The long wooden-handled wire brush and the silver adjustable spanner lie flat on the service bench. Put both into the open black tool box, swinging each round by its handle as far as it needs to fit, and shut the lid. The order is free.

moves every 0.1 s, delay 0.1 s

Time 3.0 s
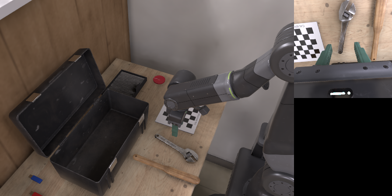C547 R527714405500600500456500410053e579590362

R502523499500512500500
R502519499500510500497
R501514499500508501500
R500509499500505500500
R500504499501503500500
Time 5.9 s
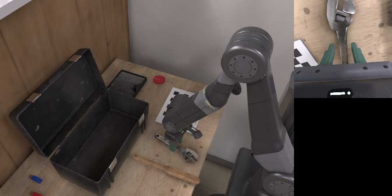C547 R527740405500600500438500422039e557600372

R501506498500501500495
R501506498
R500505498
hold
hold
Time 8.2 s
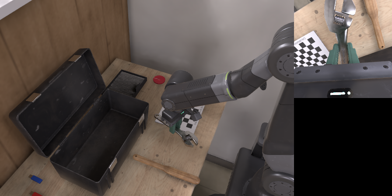C547 R524711405500600500427500432020e577590362

R487481499500510500500
R486484499500510500500
R488488499500508500500
R492492499500506500500
R497496499
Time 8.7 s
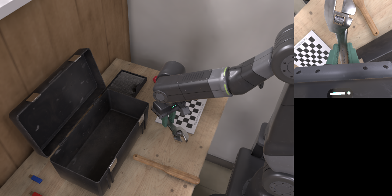C547 R517703405500600500416500445020e578590360

hold
hold
R496498499500502500500
R491498499500504500500
R484497499500506500500
R477497499500509500500
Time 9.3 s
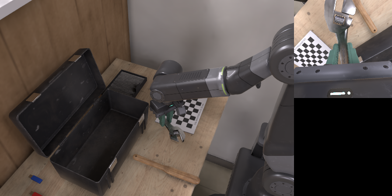C547 R515702405500600500414500449020e577590361

R468496500500512500500
R462495501500515500500
R459495501500517500500
R457496501500518501500
R457497501500518501500
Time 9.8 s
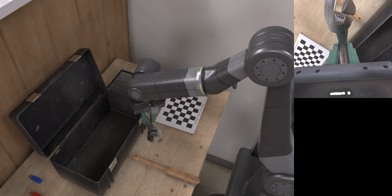C547 R497700406501600500404501472020e565595363

R458498501500518500500
R460499501500518500500
R463499502500517501500
R467500502500516501500
R470502501500515500500
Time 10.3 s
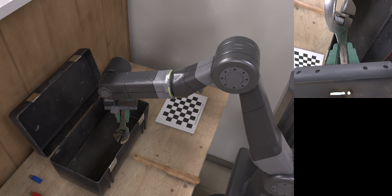C547 R475700407500600500400500505020e549603366

R473504500500514500500
R476505500500513501500
R480505501500512501500
R483506501500510500500
R486509500500508500500
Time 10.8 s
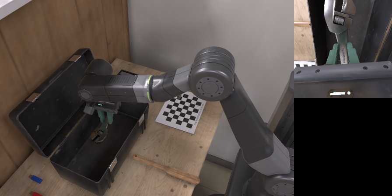C547 R460703408500600500405500531020e538611368

R488510499500507501500
R491511499500506501500
R494512499500505500500
R496514500500503500500
R497513500
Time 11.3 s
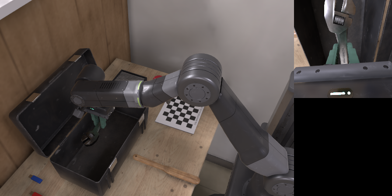C547 R454709408500600500410500543020e531617369

R499512500
R501512499
R501510499
R501508499
R501505499
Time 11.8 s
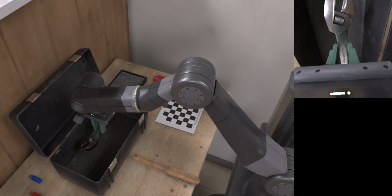C547 R453716409500600500410500544020e529619370

R501503499
hold
hold
hold
R501502500
R501506500500501500500
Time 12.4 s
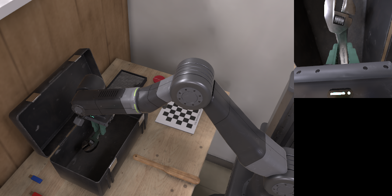C547 R453719408500600500410500543020e528620370

R501512500
R501515499
R500516499
R500516499
R501517500
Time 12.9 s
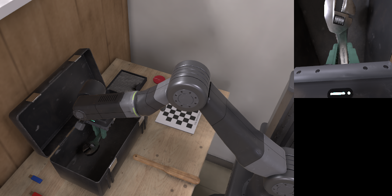C547 R453726409500600500410500544020e526623371

R501518500
R501518500
R501517499
R501516499
R501515499
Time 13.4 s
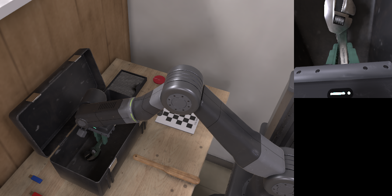C547 R453735409500600500410501544020e522627372

R501512500
R500508500
hold
R501500499
hold
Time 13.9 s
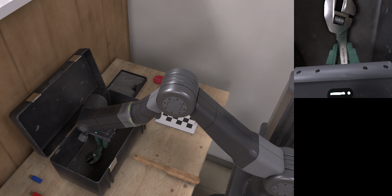C547 R452742409500600500410500544020e520630373

hold
hold
R501499499
hold
hold
R501499500
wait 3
R501499499500501500522
hold
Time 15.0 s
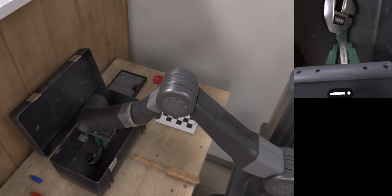C547 R453742409500600500410500544020e520630373

hold
hold
hold
hold
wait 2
R501497500
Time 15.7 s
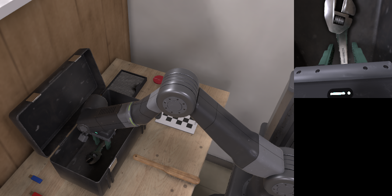C547 R453742409500600500411500545042e520630373

R501494500
R501488500
R501483499
R501478499
R501475499
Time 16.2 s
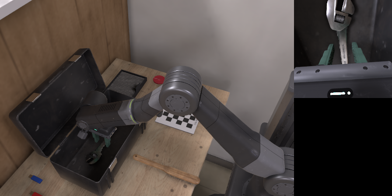C547 R453737409500600500411500545042e521628372

R501472499500499500500
R501470499500498500500
R503470499500495500500
R504469498500491500500
R506470497500488500500
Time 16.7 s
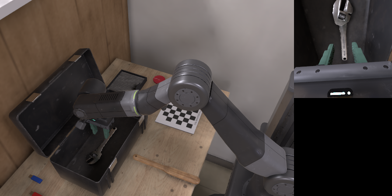C547 R453722409500600500408500540042e527622371

R507470496500486500500
R510471495500485500500
R513472494500485500500
R516475492500485500500
R518477491500486500500
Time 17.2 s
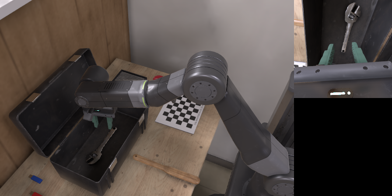C547 R458706406500600500401500514042e535613368

R521480489500486500500
R523483489500485500503
R525486488500485500500
R525489488500485500504
R526492487500485500500
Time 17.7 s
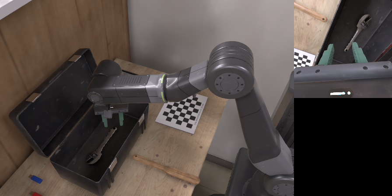C547 R470697400499600500401499487046e546604364

R527494486500486500500
R528496486500486499500
R528498486500485499503
R528500486500485500500
R528502486500486500500
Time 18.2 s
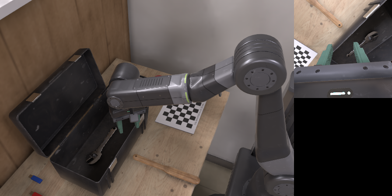C547 R484695393500600500408500460049e559596359

R528504487500486500500
R527506487500485500500
R526509487500485500500
R525511487500485500503
R524514489500485500500
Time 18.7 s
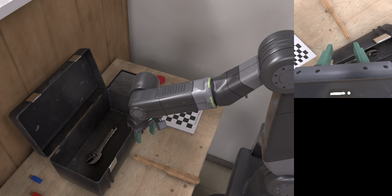C547 R498699386499600500423499436049e570592356

R523517490500485500500
R519521491500486500500
R516524492500486500500
R511527494500485499500
R508528495500486500500
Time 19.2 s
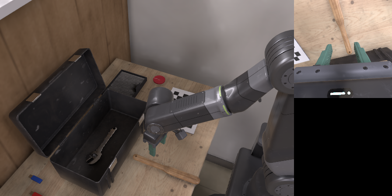C547 R508710382499600500443499418052e574591354

R505527497500488500500
R503525499500490500500
R502521500500492500500
R502517500
R501512499500498500500
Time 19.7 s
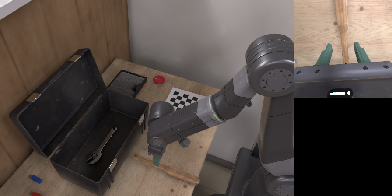C547 R510724381500600499460499408052e565594356

R501507499
R501503499
hold
hold
hold
R500504499500500501496
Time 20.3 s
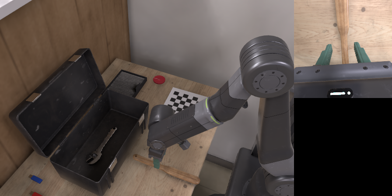C547 R510727381500600499461499408052e561595356

R500510499501500501492
R500515499501501500500
R500516499500501500491
R500517499
R500517499501500500497
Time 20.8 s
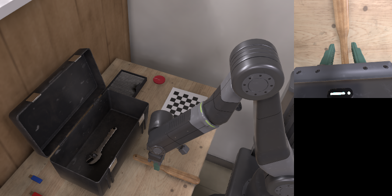C547 R509733381499600500460499408039e556597357

R500515498
R500512498
R501506499
hold
R501500500500501500500
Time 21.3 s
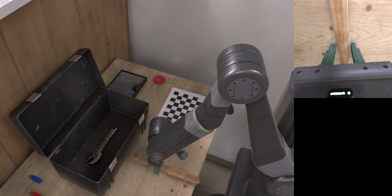C547 R509740380500600501460500408036e550601357

R500500500500501500464
hold
R501499499
hold
hold
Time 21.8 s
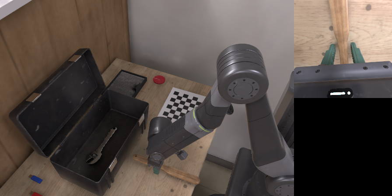C547 R509740380500600501460500409028e550601357

hold
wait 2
R501496499
R501491499
R501484500
R501479500
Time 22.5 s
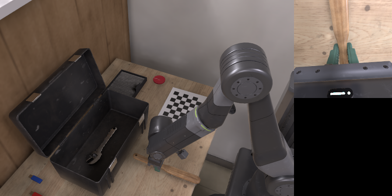C547 R509737380500600501460500409019e552600357

R501475499500499500500
R501473499500497500500
R501472499500495500500
R501473500500494499500
R500473500500493499500
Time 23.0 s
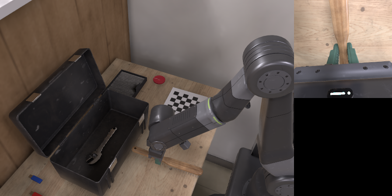C547 R509724380499600501465500407019e563594355

R500474500499493500500
R500473500499492500500
R500473500500491500500
R498473500500490500500
R497474500500490500500
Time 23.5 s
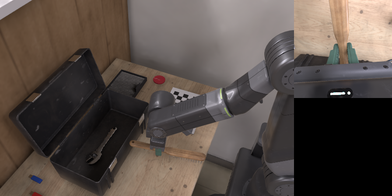C547 R509709380499600500479500402019e573591354

R496476501500490499500
R496478502500491499500
R496484501500493500500
R496490501500495500500
R498495500
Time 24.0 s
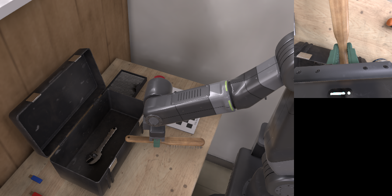C547 R506699381500600500495500400019e579589353

hold
hold
hold
R499499500500498500500
R496498501500496500500
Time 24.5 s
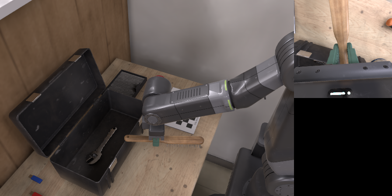C547 R506698382500600500497500400019e579589353

R493498503500492500500
R490498504500488500500
R486497505500485500500
R483496506500483500500
R483497506500481500500
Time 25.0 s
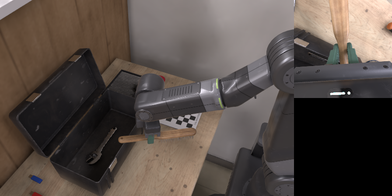C547 R500697384500600499517499402018e574590354

R482497507501481500500
R481497507501481500500
R481497507500481500500
R481498507500482500500
R482497507500483500500
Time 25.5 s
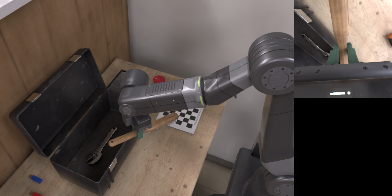C547 R489696388500600499551500414018e566593356

R482498507500484500500
R482498507500485501500
R481498507501486500500
R481498507501486500500
R481500507500487500500
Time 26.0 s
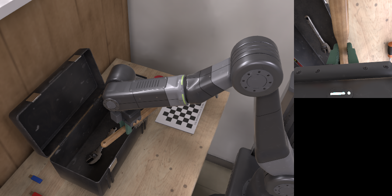C547 R479695392500600500574500432018e557597359

R482501507500489500500
R482502507500490500500
R482503507500491501500
R483506507500492501500
R483507506501493500500
